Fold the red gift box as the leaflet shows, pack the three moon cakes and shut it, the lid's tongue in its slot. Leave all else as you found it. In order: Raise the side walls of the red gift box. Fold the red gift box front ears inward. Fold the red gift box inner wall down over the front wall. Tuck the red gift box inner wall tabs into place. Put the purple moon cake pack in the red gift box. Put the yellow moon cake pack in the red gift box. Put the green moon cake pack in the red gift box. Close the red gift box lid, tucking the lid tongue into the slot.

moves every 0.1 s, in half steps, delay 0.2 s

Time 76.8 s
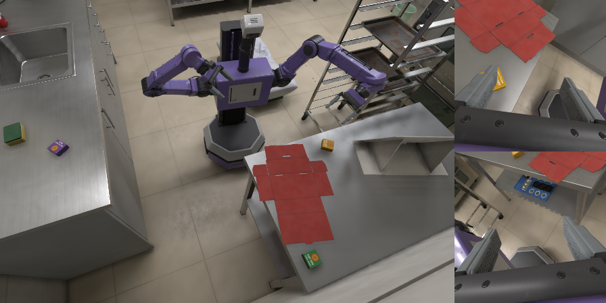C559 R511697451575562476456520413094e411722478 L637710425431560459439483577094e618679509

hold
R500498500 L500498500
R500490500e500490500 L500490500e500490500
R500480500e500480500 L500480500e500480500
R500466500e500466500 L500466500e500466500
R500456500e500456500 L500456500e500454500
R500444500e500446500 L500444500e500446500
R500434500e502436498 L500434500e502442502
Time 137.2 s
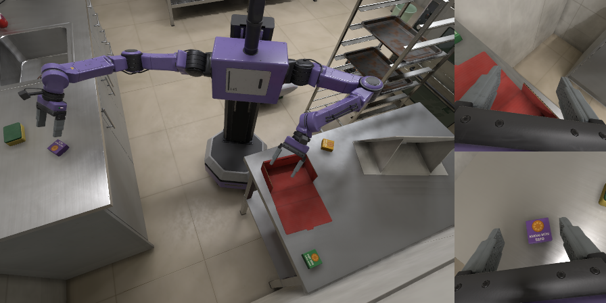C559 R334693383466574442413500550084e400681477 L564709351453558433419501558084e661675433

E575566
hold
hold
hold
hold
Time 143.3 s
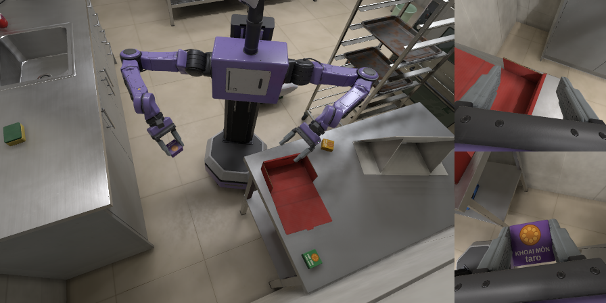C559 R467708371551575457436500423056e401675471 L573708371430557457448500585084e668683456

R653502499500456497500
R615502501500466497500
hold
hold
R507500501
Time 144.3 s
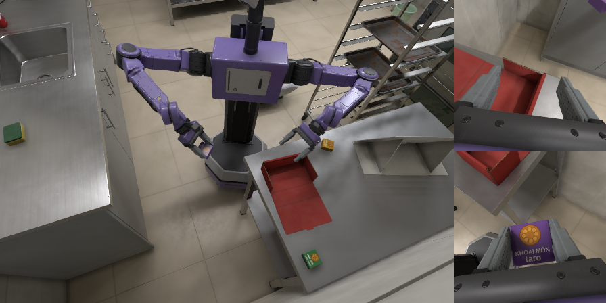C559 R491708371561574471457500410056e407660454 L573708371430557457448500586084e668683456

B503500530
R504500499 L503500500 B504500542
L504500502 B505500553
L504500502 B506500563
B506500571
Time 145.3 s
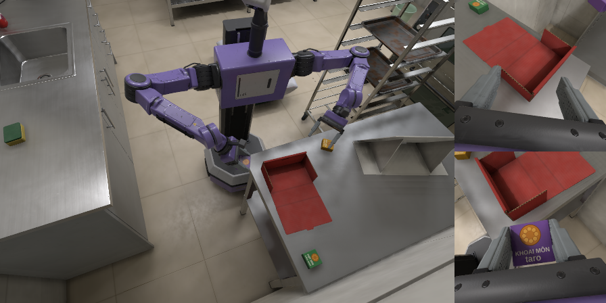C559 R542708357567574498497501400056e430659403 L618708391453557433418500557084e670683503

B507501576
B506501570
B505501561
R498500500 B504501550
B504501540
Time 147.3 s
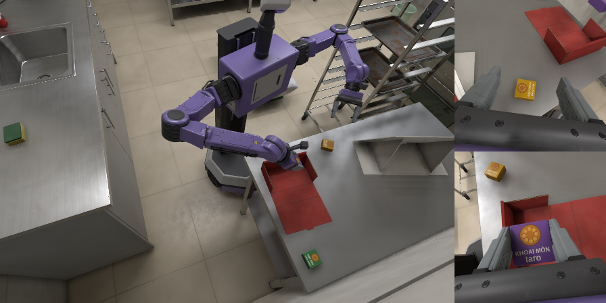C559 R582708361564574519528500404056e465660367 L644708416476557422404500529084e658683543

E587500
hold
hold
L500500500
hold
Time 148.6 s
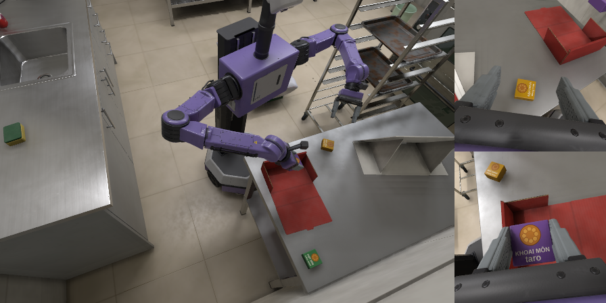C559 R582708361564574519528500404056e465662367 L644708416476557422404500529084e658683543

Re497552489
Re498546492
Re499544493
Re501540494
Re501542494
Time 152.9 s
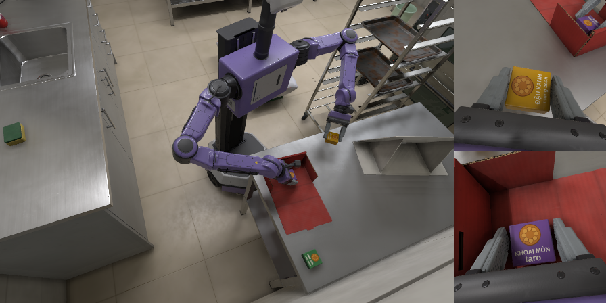C559 R588746363564574518527500404068e470689361 L640733406475557422405500530059e665682530

R498432499 L465430476500514500500
R497402498 L438410456500526500500
R494392499 L416416441500536500500
R486392497 L400432429500542500500e527468391
R484396488500504500503 L391448424500544500500
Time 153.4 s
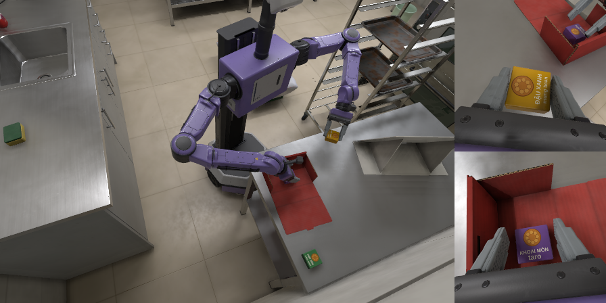C559 R587732363565574518526500404068e468686362 L631721399465558426410500543059e668678523

R490416453498522496500 L388460422500546500500
R502440411497546494500 L384468420500546500500
R513464376496564491500 L384476420499548502500
R519478357495574488504 L382482420499548502500
R519486350494578487500e518502489 L383488422499548502500
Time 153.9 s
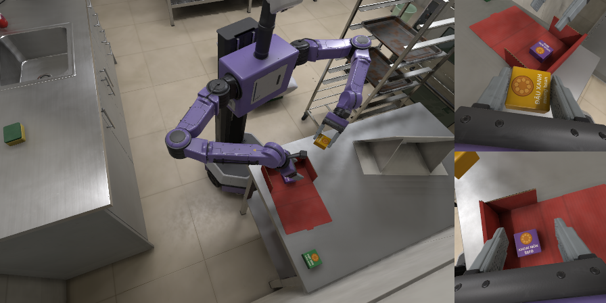C559 R586718350569572501504498400075e466681363 L609714384444558441427500569059e670674497

R519490350492580486500e527504485 L383492422497546501500
R515494352491580488500e536506481 L382498424497546501500
R513494351491582488505e549506475 L382504424497544501500
R511498350493582489500 L382512424499542502500
R510500352494582487500 L385522428500540500500
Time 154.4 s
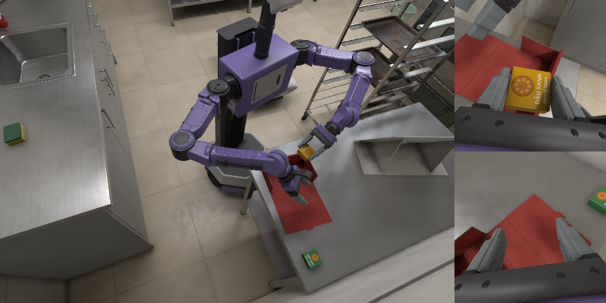C559 R590716321564566462453496412080e471681360 L586713369428558461452500588059e663677469

R509502354492580486500 L386534433500536500500
R507506354491580488504 L394550440498530499500
R506518359491580488500 L422578458498520499500
R505528369492576491500 L457602475
R504526408493556492500 L486620492
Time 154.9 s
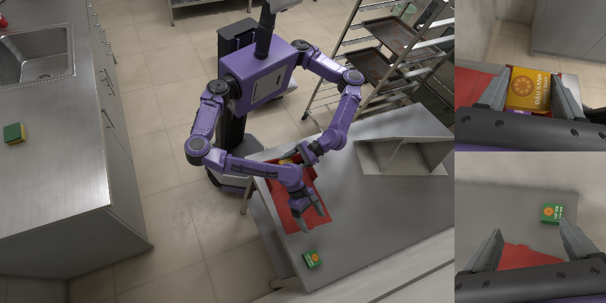C559 R591718292541560431414499449084e487682356 L565721357421558478473500596059e646683446

L501624498
R501506482 L502606501
L499580502
L499554502
L502536501500500500514
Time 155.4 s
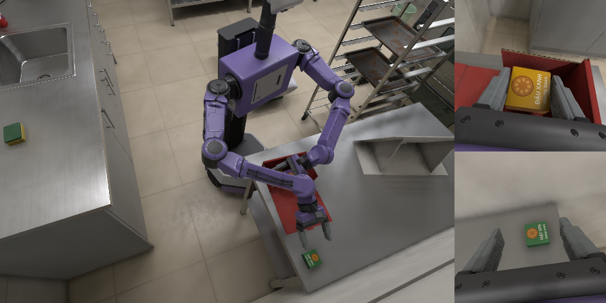C559 R592720283528557423406500466084e497684355 L565742357421558478473500596059e642695444

L502522501500500500509
R500500500
hold
hold
hold
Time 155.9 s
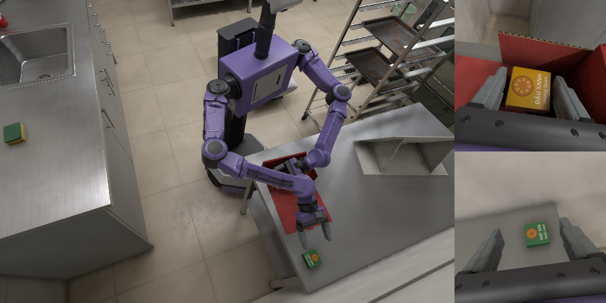C559 R592720283528557423406500466084e498684355 L565746357421558478473500596068e641698444

R501526489 L502466501e507476499
R506552478500498500500 L502432501e513456501
R507574467 L504402500
R509580464500496500500 L506394501
R512582463 L512390502
R513580461 L524394507502498501503
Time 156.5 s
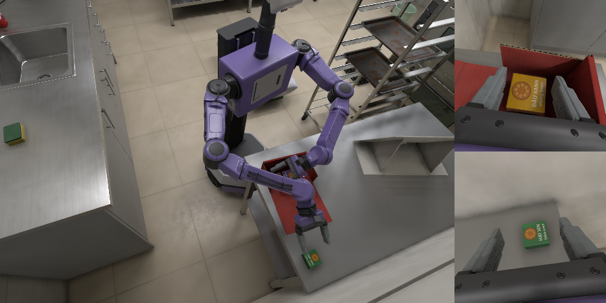C559 R593728280529557423406500465084e501688355 L565736357421558478473501596068e643691445

R514574464e544542507 L558410515500484500500
R512566467e541540509 L595432524500466500503
R511552476 L626454530499452502500
R510536483500500500468 L642466534499446502503
L648476535501444503500e579466621
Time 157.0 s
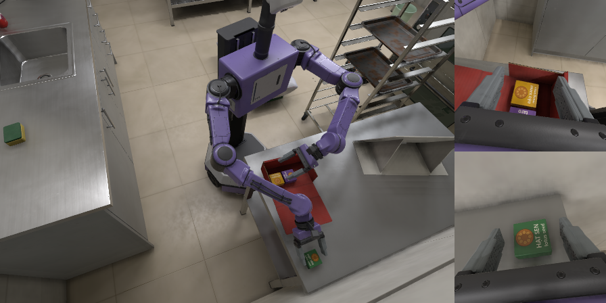C559 R595744272529558424407500464084e508695356 L577717359425558467460501592075e653681454

R501510494 L648480535500444500503e566460623
L650484535500442500500
R498500499 L650486535500442500503
R498480503500500500492 L653488534502442501500
R496454507 L646488535502446501500
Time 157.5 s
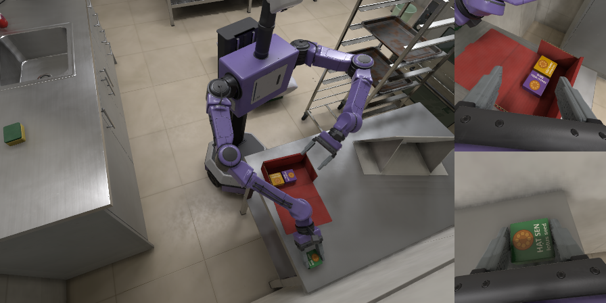C559 R596746271529558424407500464059e511696357 L607713366443557441428501570084e667674477

R496428511 L607490526502460501500
R494422515 L561494518500476500500
R496440511
R497468505
hold
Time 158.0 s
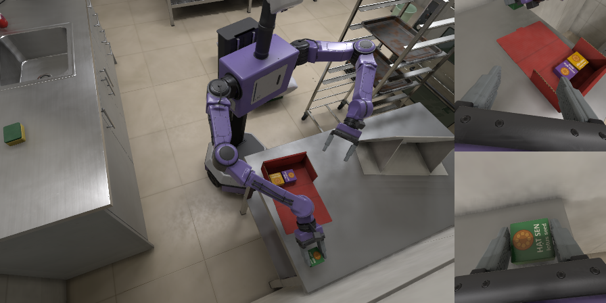C559 R595735273530557424407500464059e506691355 L626712371459557428413500549084e669670491

hold
hold
hold
R502462522500490500500
R502430545500478500500
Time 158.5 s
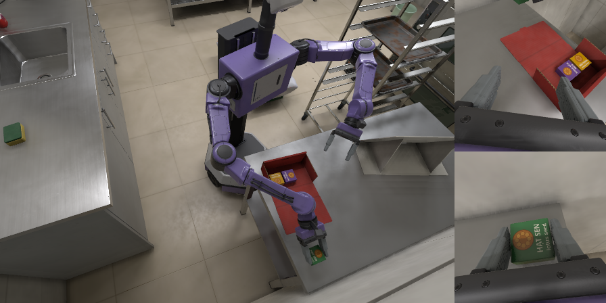C559 R595733273529558424407500464059e506690355 L626712371460557428413500549084e669670491

R504410578500462500500
R503416605500450500500
R504432627500440500500
R507448637500436500500
R508462645500432500500
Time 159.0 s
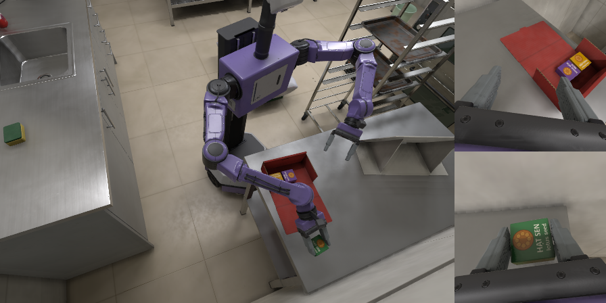C559 R596720287546557432418500443059e492684355 L626712371460557428413500549084e669670491

R508468647501432498500e417496520
R506476651501430498500e426498520
R506482651503430499500e438502520
R505488653502430501500
R507492654500430500500
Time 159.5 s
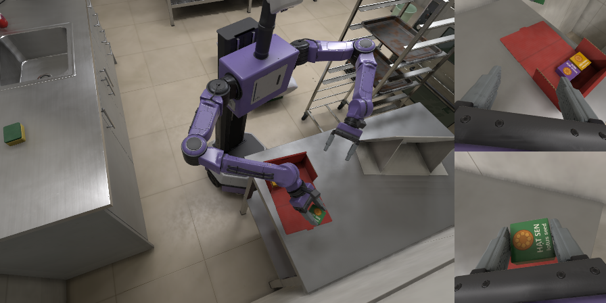C559 R597714312569557456446500416059e476683358 L626712371460557429413500549084e669670491

R509496655500430500500 L500500500
R509502655501430498500
R511508656501430498500
R514518653503432499500
R526532646500438500500
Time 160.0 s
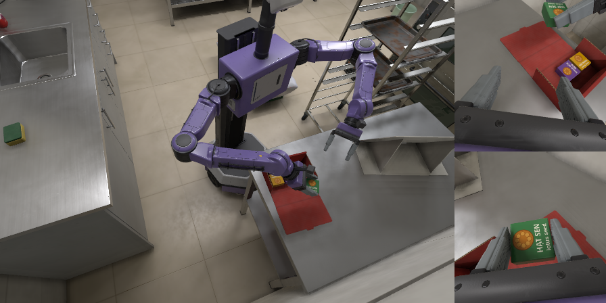C559 R598713344582557494493500400059e470683361 L626712371460557429413500549084e669670491

R533550629502446501500
R528576592500462500500
R517602551
R507618520
R500622504e510552503
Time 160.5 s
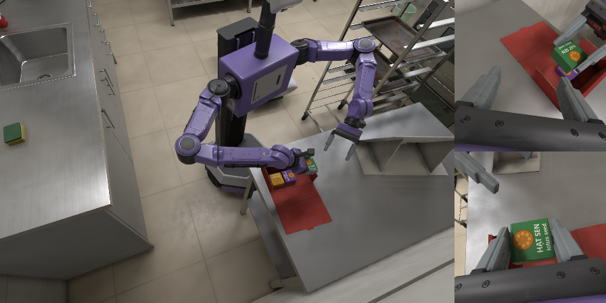C559 R603724367579558521526500403059e476687359 L626712371460557428413500549084e669670491

R499604502e507546504
R497580501e505532503
R500552500e503520502
R500534500500500500514e502512501
R499518502500500500509
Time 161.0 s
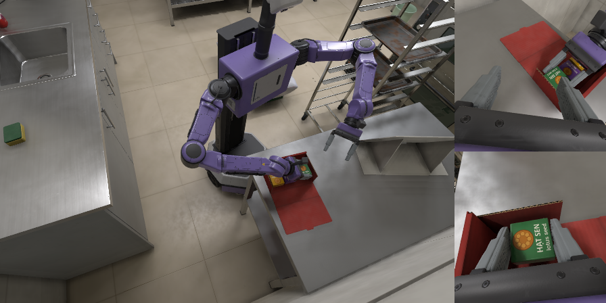C559 R603743367579557522527500404059e477695359 L626712371460557429413500549084e669670491

hold
hold
hold
R500500500
hold
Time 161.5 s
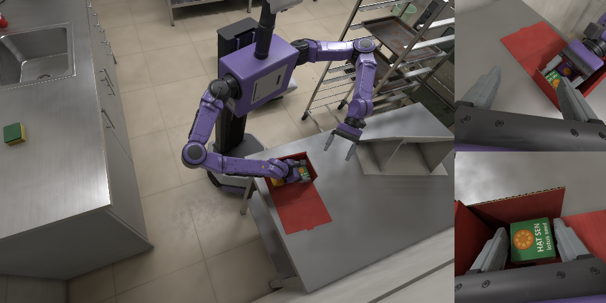C559 R603745367579557522527500404068e478696359 L626712371460557428413500549084e669670491

hold
hold
R500500500
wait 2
R500466500
R498432499
R497402498
R493394501 L494500503500504500500
R488392498 L464502512501524498500
R478396490500502500500 L428504521501546498490
R463410456501510498500 L400508531500564500500
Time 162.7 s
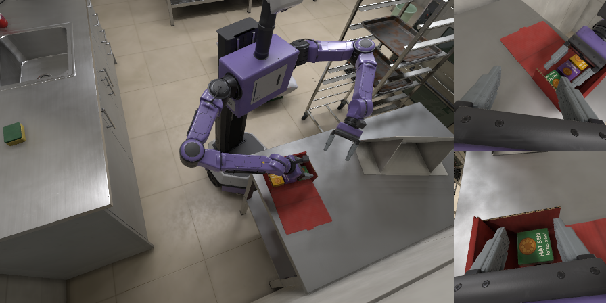C559 R602732367579557522527500404068e475690359 L626712371459557429413500550084e669671491

R450428419500518496489 L386510534499572502484
R438450387501526494500 L382516539499576502500
R432466369499528493486 L383524540499578502490
R428480360501530494500 L393546538500574500500
R426490359499532493489 L407564535499564502492
